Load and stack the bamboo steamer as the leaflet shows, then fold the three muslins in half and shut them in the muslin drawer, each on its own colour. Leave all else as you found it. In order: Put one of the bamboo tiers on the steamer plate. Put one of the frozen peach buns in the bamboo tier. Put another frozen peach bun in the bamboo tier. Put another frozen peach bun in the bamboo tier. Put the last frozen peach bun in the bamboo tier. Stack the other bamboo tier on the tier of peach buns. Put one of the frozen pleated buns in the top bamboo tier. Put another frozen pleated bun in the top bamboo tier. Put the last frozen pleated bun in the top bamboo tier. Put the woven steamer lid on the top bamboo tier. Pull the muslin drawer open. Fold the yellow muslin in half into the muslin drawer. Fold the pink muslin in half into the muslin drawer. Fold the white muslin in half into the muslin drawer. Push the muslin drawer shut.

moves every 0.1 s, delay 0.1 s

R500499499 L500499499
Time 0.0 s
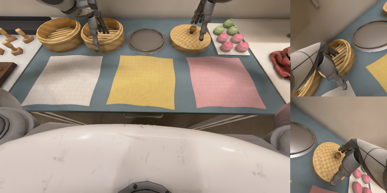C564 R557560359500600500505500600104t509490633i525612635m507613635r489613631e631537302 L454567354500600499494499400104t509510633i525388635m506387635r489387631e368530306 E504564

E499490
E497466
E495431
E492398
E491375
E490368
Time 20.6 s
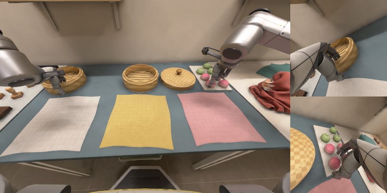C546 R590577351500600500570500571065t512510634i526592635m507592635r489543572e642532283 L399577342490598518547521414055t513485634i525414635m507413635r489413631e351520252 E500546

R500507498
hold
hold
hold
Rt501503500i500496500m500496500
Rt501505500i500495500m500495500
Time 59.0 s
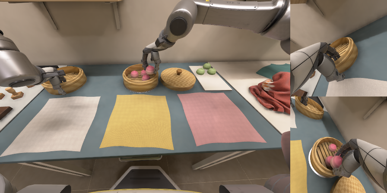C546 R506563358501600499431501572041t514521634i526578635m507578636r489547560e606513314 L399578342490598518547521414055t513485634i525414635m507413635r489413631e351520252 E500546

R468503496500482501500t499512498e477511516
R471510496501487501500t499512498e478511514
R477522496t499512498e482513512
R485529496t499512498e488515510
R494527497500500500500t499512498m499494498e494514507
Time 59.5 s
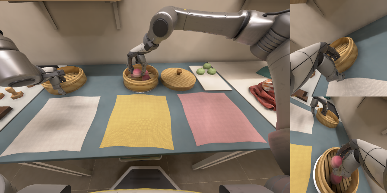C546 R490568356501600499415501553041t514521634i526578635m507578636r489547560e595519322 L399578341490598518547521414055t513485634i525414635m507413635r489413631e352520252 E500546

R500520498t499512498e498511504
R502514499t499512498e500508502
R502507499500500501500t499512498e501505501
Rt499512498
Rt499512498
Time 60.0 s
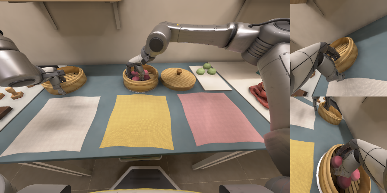C546 R489578356500600499415501552041t514521634i526578635m506578635r489547560e594523324 L399578342490598518547521414055t513485634i525414635m507413635r489413631e352520252 E500546

Rt499512498
Rt499512498
Rt500506499i499497499m500497499
Rt500501500i500500501m500499500
Rt500499500i500501500m500501500
hold
Rt500499500i500501500m500501500
Rt500499500i500502500m500501500
Rt499495500i500505500m500505500
Rt499496500i500505500m500506500r500498505
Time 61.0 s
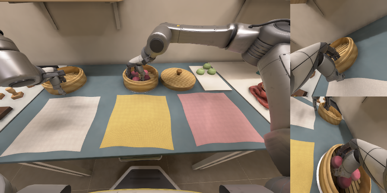C546 R489578356500600499415501552046t513518634i526581636m507580636r489547560e594523324 L399578342490598518547521414055t513485634i525414635m507413635r489413631e352520252 E500546

Rt500498500r500499505
Rr500499506
Rt500501500r501499506
hold
Rr500499504
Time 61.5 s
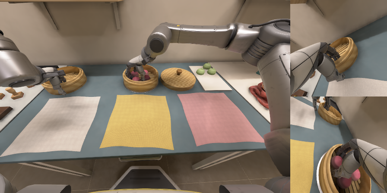C546 R489578356500600499415501552054t513516634i526585636m507586636r489545569e594523324 L399578342490598518547521414055t513485634i525414635m507413635r489413631e352520252 E500546

Rr500499502
hold
R501497499t500497500i499503500m500503500
R501492499
R501484499
R501476499
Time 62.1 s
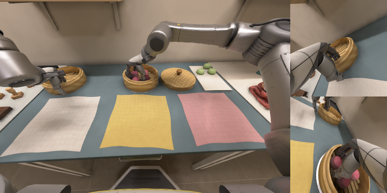C546 R489575356500600499415501553058t513514634i525588636m507588636r489543571e594522323 L399578341490598518547521414055t513485634i525414635m507413635r489413631e352520252 E500546

R509472502500501500500
R523471506500505500500
R534477509500509500500
R539488509500513500500
R540496510500516500500
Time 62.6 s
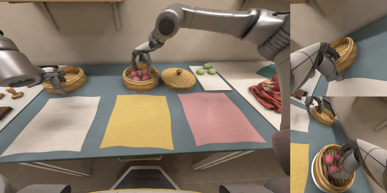C546 R500564359500600499421500562059t512513634i525588636m507589636r489543571e602517318 L399578342490598518547521414055t513485634i525414635m507413635r489413631e351520252 E500546

R540499511500518500500e523491483
R540500510500518499500e521491483
R541501509500517499500e520493483
R542500509500517499500
R544498510500517500500
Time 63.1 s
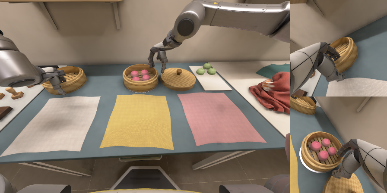C546 R521564365500600499444501583059t512513634i525588636m507589636r489543571e614513308 L399578342490598518547521414055t513485634i525414635m507413635r489413631e351520252 E500546

R544498510500517500500
R544500509500517499500
R543500510500517499500
R543500510500518499500
R543499511501518500500e512496485
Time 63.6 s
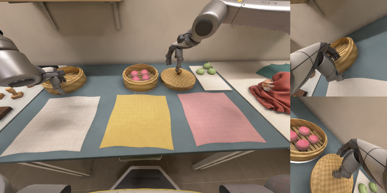C546 R543564370499600499472501596059t512513634i525588636m507589636r489543571e624512299 L399578342490598518547521414055t513485634i525414635m507413635r489413631e351520252 E500546

R543498510501517500500
R545499511500516499500
R548503511500515499500
R551506511500515499500
R553507511500514500500
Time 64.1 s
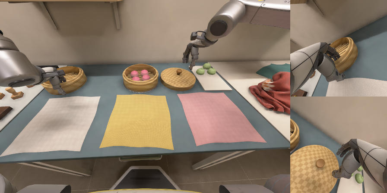C546 R566566376499600499500501600059t512513634i525588636m507589636r489543571e631513291 L399578342490598518547521414055t513485634i525414635m507413635r489413631e351520252 E500546

R551509511500513500500
R546512510500511499500
R537515508501508499500
R525519505e505505496
R514522503
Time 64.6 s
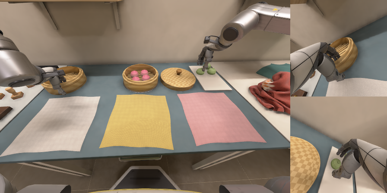C546 R586571381499600500516500599059t512513634i525588636m507589636r489543571e635516287 L399578342490598518547521414055t513485634i525414635m507413635r489413631e351520252 E500546

R505522502
R501519501
R499512500
R499506499
hold
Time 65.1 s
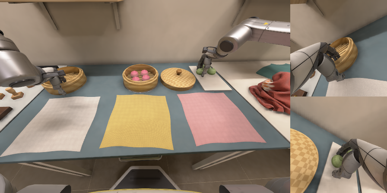C546 R588581382500600500516500599059t512513634i525588636m507589636r489543571e636519287 L399578342490598518547521414055t513485634i525414635m507413635r489413631e351520252 E500546

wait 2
Lt501497500i500504500m499503500r500503500
Lt501495500i500505500m499505500r500505500
Li500505500m500505500
Lt501496500i500505500m500505500r500505500
Lt501496500i500505500m500505500r500505500
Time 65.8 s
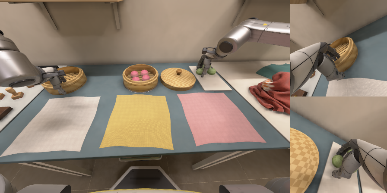C546 R588581382500600500516500599059t512513634i525588636m507589636r489543571e636519287 L399578342490598518547521414044t514480634i525420636m506419635r489418631e351520252 E500546

Li500505500m500505500r500505500
Lt501496500i500505500m500505500r500505500
Lt501496500i500505500m500505500r500504500
Lt501496500i500505500m500505500r500504500
Lt501496500i500505500m500505500r500504500
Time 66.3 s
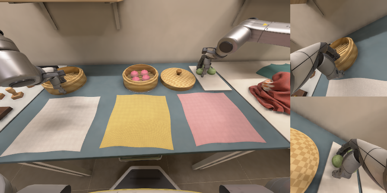C546 R588581382500600500516500599059t512513634i525588636m507589636r489543571e636519287 L399578342490598518547521414031t514474634i525428636m506427635r489425631e351520252 E500546

Lt501496500i500506500m500505500r500504500
Lt501496500i500506500m500505500r500505500
Lt501496500i500506500m500505500r500499500
Lt501496500i500504500m500505500
Lt501496500i500500499m500505500
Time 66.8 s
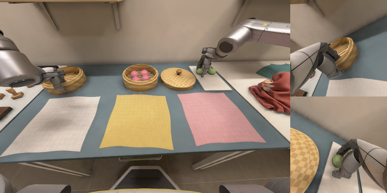C546 R588581382500600500516500599059t512513634i525588636m507589636r489543571e636519287 L399578342490598518547521414017t516468634i525436636m506435635r489428631e351520252 E500546

Lt501496500m500499500
Lt501496501m500499500
Lt500496499i500504500m500503499r500501500
Lt501485494i499510497m500507497r500502499
Lt503474489i498516494m500510496r500504499
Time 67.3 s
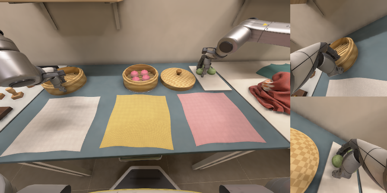C546 R588581382500600500516500599059t512513634i525588636m507589636r489543571e636519287 L399578342490598518547521414013t516465634i525436635m506435636r489427631e351520252 E500546

Lt503472488i497516494m500510496
Lt503472488i497516494m499510496
Lt503473489r500502500
Lt503473489
Lt503473489r500503500
L500497499t503473488
L500494499501500501500t502473488
L501488499502500501500t502473488i498516493r500503499
L502481500503500501500t502473489r500504499
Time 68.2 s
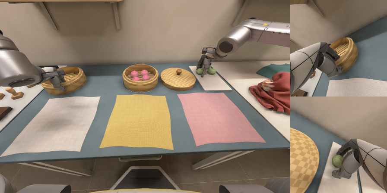C546 R588581382500600500516500599059t512513634i525588636m507589636r489543571e636519287 L399577342489598519547522414010t516463633i524437635m506437636r489431631e351519252 E500546

L504477500503501501500t502473489
L507476499503502502500t502474489m500511495
L512476498503504502500t502474489
L520477499502506501500t502474489
L528479499501507501500t502474489
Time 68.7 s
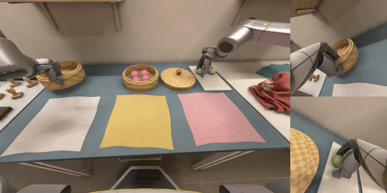C546 R588581382500600500516500599059t512513634i525588636m507589636r489543571e636519287 L403565342488596524543526414010t516463633i525437635m507437636r489431631e352518252 E500546

L535481500501508501500t502474490i497517493
L537485500502508500500t502474490r500505498e509497529
L537489500502508500500t502474490e509496529
L535492499501507500500t502474490e510497530
L535493500501507500500t502474489r500503499
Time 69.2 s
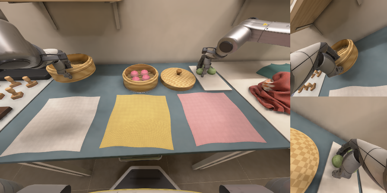C546 R588581382500600500516500599059t512513634i525588636m507589636r489543571e636519287 L420558342491596527531528409010t516463633i524437635m507437636r489432631e356516266 E500546

L535494500501507500500t502474489
L536495500500507500500t502474489
L536497500500507500500t501474490
L536497501501507500500t501474490
L536498500501507500500t501474490
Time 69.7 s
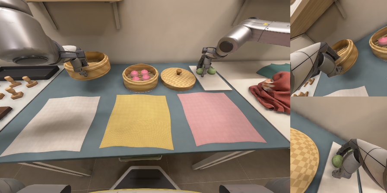C546 R588581382500600500516500599059t512513634i525588636m507589636r489543571e636519287 L439556343494596527520528406010t516463633i524437635m507437636r489432631e363515283 E500546

L535498500501507500500t501474490
L535498500501507500500t501474490
L535497500500506500500t501474490e524495529
L535497500500505500500t501474490
L535496500501504500500t501474490
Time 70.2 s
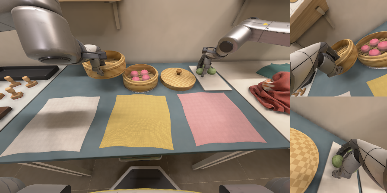C546 R588581382500600500516500599059t512513634i525588636m507589636r489543571e636519287 L457555343497596528509528404010t516463633i524437635m507437636r489432631e376513298 E500546

L534497500501503499500t501475490
L535500500501503499500t501475490
L535501500t501475490
L534501500501502500500t501475490
L533502500501502500500t501475490r499504499
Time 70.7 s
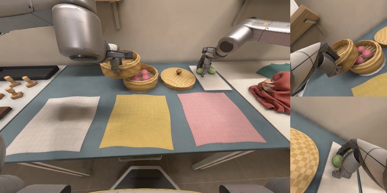C546 R588581382500600500516500599059t512513634i525588636m507589636r489543571e636519287 L475555344499596528505528404010t516463633i524437635m507437636r489432631e392512312 E500546

L532502499501503500500t501475490
L531502499t501475490
L528502500501502500500t500475490
L523501500t500475490
L515500499501502499500t500475490
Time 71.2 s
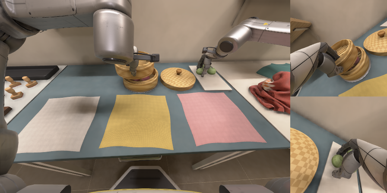C546 R588581382500600500516500599059t512513634i525588636m507589636r489543571e636519287 L490557344499596528501528404010t516463633i524437635m507437636r488432631e405511319 E500546

L507499498t500475490
L502499498t500475490r500504498
Lt500475490
Lt500475490
Lt500475490
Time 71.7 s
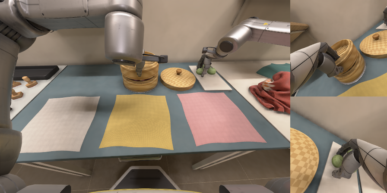C546 R588581382500600500516500599059t512513634i525588636m507589636r489543571e636519287 L495557344500596529500529404010t516463633i524437635m507437636r488432630e409511321 E500546

Lt500475490
Lt500475490
L498499499t499476490
L497499499t499476490i498518492
Lt499476490
Lt499475490
Lt499475491i498517493
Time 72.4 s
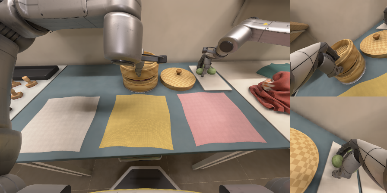C546 R588581382500600500516500599059t512513634i525588636m507589636r489543571e636519287 L494557344500596529500529404010t516463633i524437635m507437635r488432630e409511321 E500546

Lt499475491
L500500499t499475491
L500502499t499475491
L500504499t499475491
L500506499t499475490
L500507499t499475490
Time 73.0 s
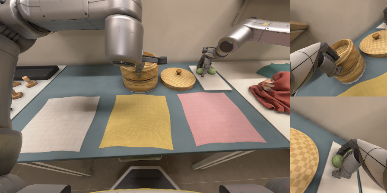C546 R588581382500600500516500599059t512513634i525588636m507589636r489543571e636519287 L494558344500596529500529404010t516463634i524437635m507437635r488432630e409512321 E500546

L499508499t499475490
L499507499t499475490
L499506499t498475490
L500505499t498476490
L499504499t498476491
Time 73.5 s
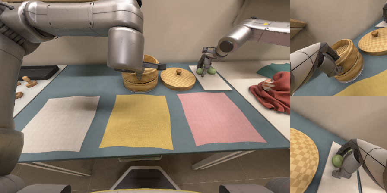C546 R588581381500600500516500599059t512513634i525588636m507589636r489543571e636519287 L494563344500596529500529404010t516463634i524437635m507437635r488432630e410514322 E500546

L499502499t498476491
Lt498476491r501503499
L499502499t498476491
Lt498476491
Lt498476491
Lt498476491
L499502499499500500500t498481493i499514494m499508496
Lt499493498i500506498m500503499r500501500
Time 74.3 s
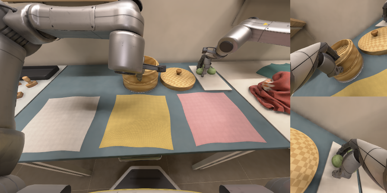C546 R588581382500600500516500599059t512513634i525588636m507589636r489543571e636519287 L495564344500596529500529404010t516463633i524437635m507437635r489432630e410515323 E500546

L498502499t500501500i499500500m501500500r500499500
Li499500500m500499500
Lt500501500i499499500r500499500
Lm500499500r500499500
Lt500502500i500498500m500498500r500497500
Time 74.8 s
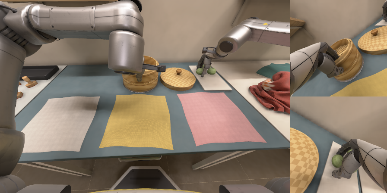C546 R588581382500600500516500599059t512513634i525588636m507589636r489543571e636519287 L494564344500596528500528404014t516465634i524435636m507436636r489431631e410515323 E500546

Lt499506500i500493500m500492500r500494500
Lt498511500i501490500m500489499r500490500
Lt498512501i501489500m500488500r500488501
Lt498511500i501489500m500489500r499488501
Lt498510500i500489500m500490500r499489500
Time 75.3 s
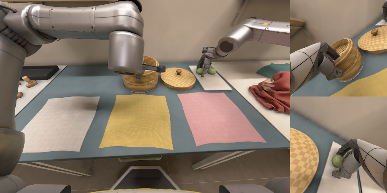C546 R588581382500600500516500599059t512513634i525588636m507589636r489543571e636519287 L494564344500596528500528404039t514477634i525423636m507422635r489418631e410515323 E500546

Lt499506500
Lr500498500
Lr500501500
Lr500502500
Lr500502500
Lr500503500
L499500499r500502500
hold
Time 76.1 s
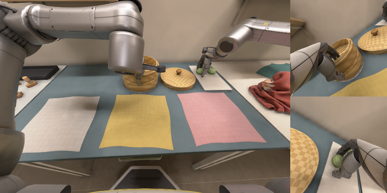C546 R588581382500600500516500599059t512513634i525588636m507589636r489543571e636519287 L494564344500596528500528404055t513485634i524414636m507414635r489413631e410515323 E500546

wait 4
L500494499
L500488499
L499480498
L495475498
L486474497
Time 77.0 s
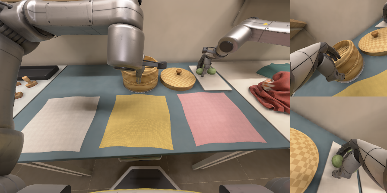C546 R588581382500600500516500599059t512513634i525588636m507589636r489543571e636519287 L494560344500596528500528404055t513485634i524414636m507414635r489413631e409513322 E500546

L475477495
L461484493
L451489492
L449494492498500501500
L453496493496499501500
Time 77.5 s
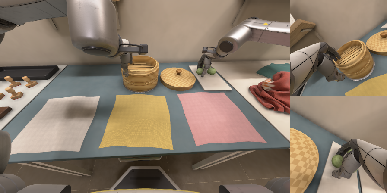C546 R588581382500600500516500599059t512513634i525588636m507589636r489543571e636519287 L477550342500596528500528404055t513485634i524414636m507414635r489413631e388510308 E500546

L455498493495499500500
L455499493495500500500
L453499493495500500500
L454497494495500500500
L454498494496500500500
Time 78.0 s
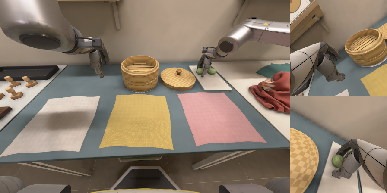C546 R588581382500600500516500599059t512513634i525588636m507589636r489543571e636519287 L457550339500598521500521402055t513485634i524414636m507414635r489413631e370513292 E500546

L455499495496500500500
L454499494495499500500
L454498493495499500500
L457498493496500500500
L462499494497500500500
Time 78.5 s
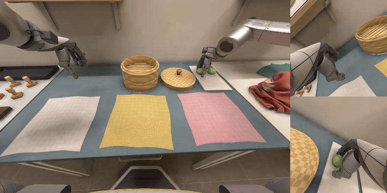C546 R588581382500600500516500599059t512513634i525588636m507589636r489543571e636519287 L431549335500599512500512401055t513485634i524414636m507414635r489413631e354516260 E500546

L473499496498500500500
L483499497
L493499498499500500500
hold
hold
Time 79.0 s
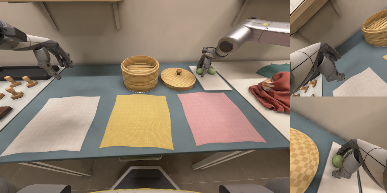C546 R588581382500600500516500599059t512513634i525588636m507589636r489543571e636519287 L421549334500600509500509400055t513485634i524414636m507414635r489413631e352516250 E500546

hold
hold
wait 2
L501500500
hold
hold
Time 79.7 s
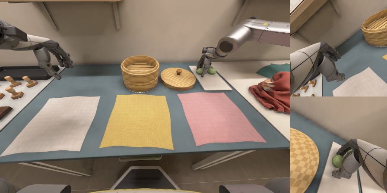C546 R588581382500600500516500599059t512513634i525588636m507589636r489543571e636519287 L421550334500600509500509400055t513485634i524414636m507414635r489413631e352516251 E500546

hold
R501499501t500502500i500498500m500498500
R501500503t501506500i500495500m500494500
R501500503
R501500502i500495500m500494500 L500499499
Rt501504500i500494500m500494500
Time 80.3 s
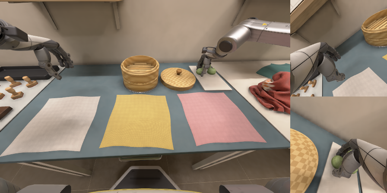C546 R588581383500600500516500599050t513518634i525584636m507584636r489543571e636519288 L421550334500600509500509400055t513485634i524414636m507414635r489413631e352516251 E500546

Ri500494499m500494499
Rt501504500i500494499m500494499
Rt500501500i500499500m500499500
Rt500506499i500498500m500498499r500500499
Rt501511498i500496499m500496498r500500497
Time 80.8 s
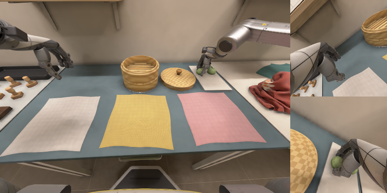C546 R589581383500600500516500599043t513519634i525578635m507579636r489543571e636519288 L421550334500600509500509400055t513485634i524414636m507414635r489413631e352516251 E500546

Rt501512498i500494499m500494498
Rt501511498r500500497
Rt501511498i499494499m500493499r500500497
Rt501512498r500500497
Rt501512498r500500497
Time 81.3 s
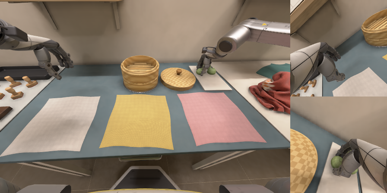C546 R589581383500600500516500599041t514521634i526578635m507578635r489544567e636519288 L421550334500600509500509400055t513485634i524414636m507414635r489413631e352516251 E500546

Rt501512498m500494498r500501497
R500498499t501512498r500501497
R500494500t501512498r500501497
R500489500t501512498r500501498
R499481500t501512498r500501498
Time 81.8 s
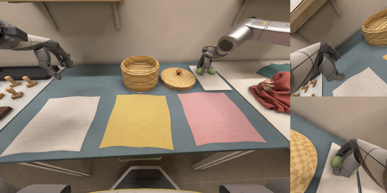C546 R589579383500600500516500599041t514521634i526578635m507578635r489545561e635519288 L421550334500600509500509400055t513485634i524414636m507414635r489413631e352516251 E500546

R496475499t501512498r500501499
R488474497t501512498r500501499
R477478494
R464482492
R455483491e482486517
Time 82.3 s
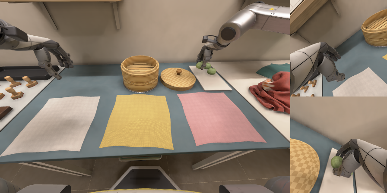C546 R580568382500600500516500599041t514521634i526578635m507578635r489546560e632515290 L421549334500600509500509400055t513485634i524414636m507414635r489413631e352516251 E500546

R453482491499499500500e479484518
R455481491499498500500
R457482492500497500500
R459482493
R460482493500498500500
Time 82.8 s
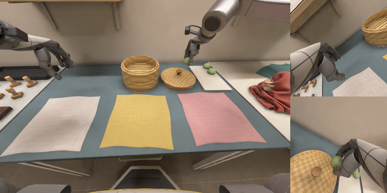C546 R557560378500600500513500599041t514521634i526578635m507578635r489546560e622508298 L421550334500600509500509400055t513485634i524414636m507414635r489413631e352516251 E500546

R460481493500498500500
R460482493500498500500
R460484492500498500500
R459488492500498501500
R458491492500498500500
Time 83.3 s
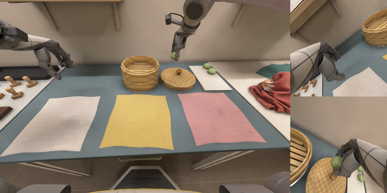C546 R536552375500600500510500599041t514521634i526578635m507578635r489546560e610502306 L421550334500600509500509400055t513485634i524414636m507414635r489413631e352516251 E500546

R456493492500498500500e467490516
R455495492500498500500e465490515
R455497492500498501500
R456499492500498501500
R455501492
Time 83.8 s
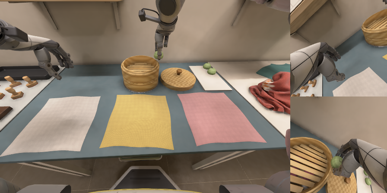C546 R513550371500600499507501600041t514521634i526578635m507578635r489546560e593498313 L421550334500600509500509400055t513485634i524414636m507414635r489413631e352516251 E500546

R454502491500499500500
R455503491500499500500
R457503491
R463507492501499501500
R471511493501499501500
